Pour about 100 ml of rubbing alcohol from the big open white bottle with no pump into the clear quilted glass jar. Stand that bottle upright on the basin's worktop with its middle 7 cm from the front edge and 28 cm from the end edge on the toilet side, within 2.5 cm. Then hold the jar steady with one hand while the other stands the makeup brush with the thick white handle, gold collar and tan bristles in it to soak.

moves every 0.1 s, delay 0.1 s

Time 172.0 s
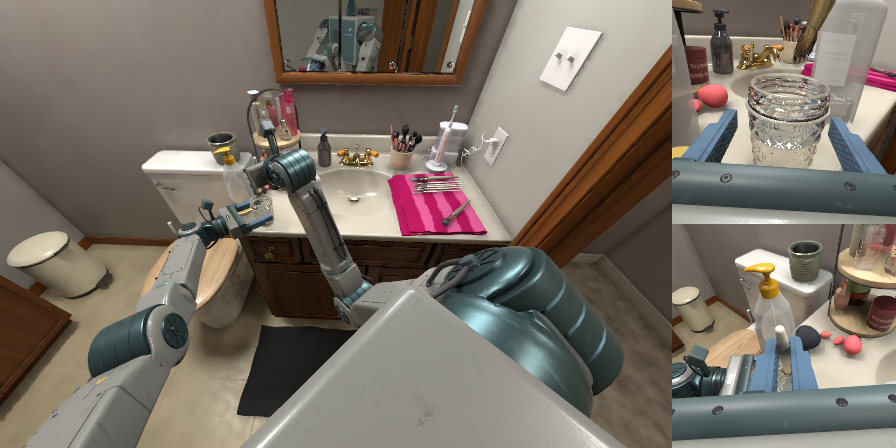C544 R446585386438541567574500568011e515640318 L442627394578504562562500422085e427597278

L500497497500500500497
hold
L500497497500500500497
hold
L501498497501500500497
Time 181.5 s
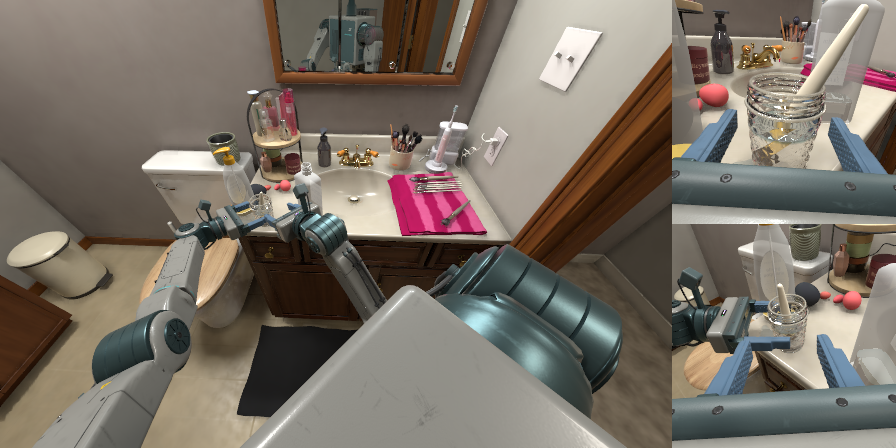C544 R460608368436534569573500568067e544654290 L440627393578504562562500422088e427599277

R499499489502498502505 L483497483
R499500489502498502500 L479498479
R499499489502498501504 L476497476500500500505
R499499489502497501500 L473497471
R500499489502497501505 L471495468501500500511
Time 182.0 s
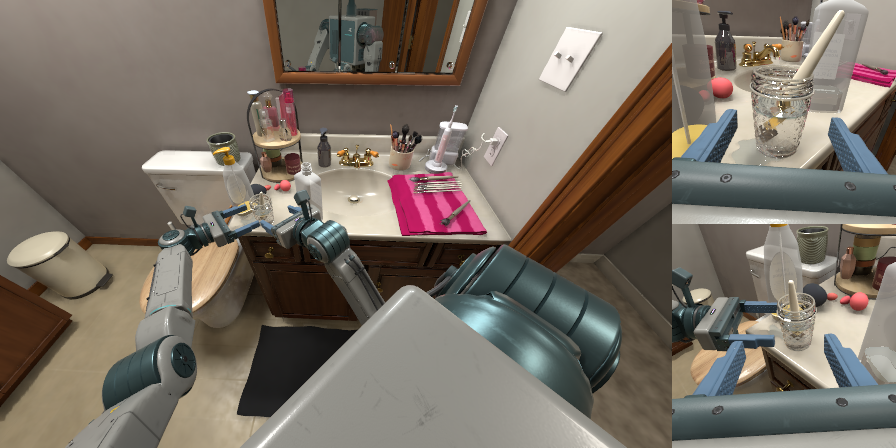C544 R460608364433530567571500570076e545655285 L432627386578504562562500422088e428610271

R500499489501498502500 L471493467
R500499489501498502505 L472491467501500500516
R500499488501498502500 L474490469
R500500489502498501500 L476491472500500499506
R500499490502498501500 L482492479
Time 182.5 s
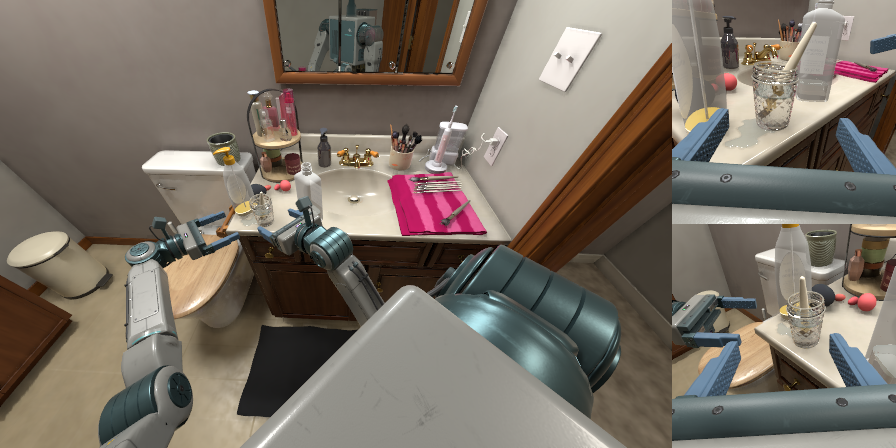C544 R460608360430528566568501573086e547655280 L420624373578504563563501422110e426620262

R500499492 L487495486
L493496492
R500498497500500501503
hold
hold
